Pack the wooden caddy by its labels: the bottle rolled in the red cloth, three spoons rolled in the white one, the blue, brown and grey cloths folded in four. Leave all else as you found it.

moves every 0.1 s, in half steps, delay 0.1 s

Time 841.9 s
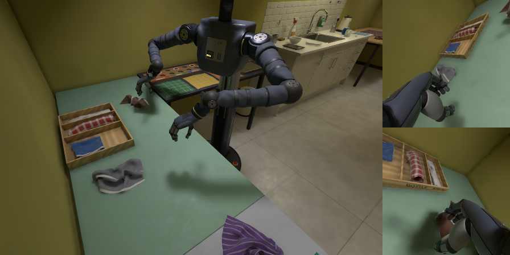C538 R424647538500600501401500513059t515503624i523578627m503577628r485574624l469590609e436588613 L492634415493600496600508505034t515478624i521429625m504429625r487428622l472427609e599581420

Ri499495500m501493499r501493500l500498500
R501500503i500495500m501493499r501493499l500498500
R501504512501502498500i500495500m501493499r501493499l501496501
R500510522502504496500i500494500m500493499r501493499
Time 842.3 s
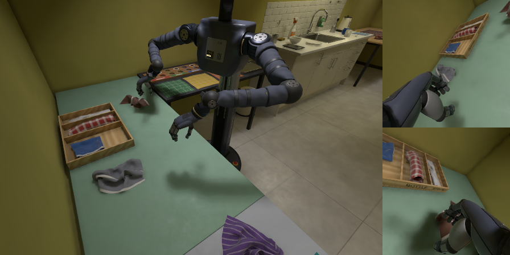C538 R424647539500600501401500514050t515503624i522570628m504566627r487564623l470586609e436587614 L492634415493600496600508505034t515478624i521429625m504429625r487428622l472427609e599581420

R497516532504508493500i499494499m500493499r501493499l501496500
R497522537505510491500i499493499m500493499r501494499l500499500
R496526538506510492500i499493499m500494499l500499500
R495528536506510492500i500494499l501497500
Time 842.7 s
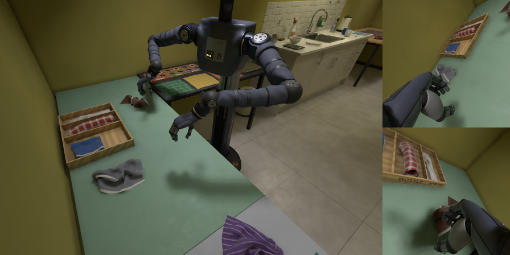C538 R424651545505600503402505519043t515503624i521563627m504559626r488557622l471583610e436581617 L492634415493600496600508505034t515478624i521429625m504429625r487428622l472427609e599581420

R494528529506510492500i500494499l501498500
R493530526506510492500l501498500
R493532521506508492500l501498500
R491534518505508494500
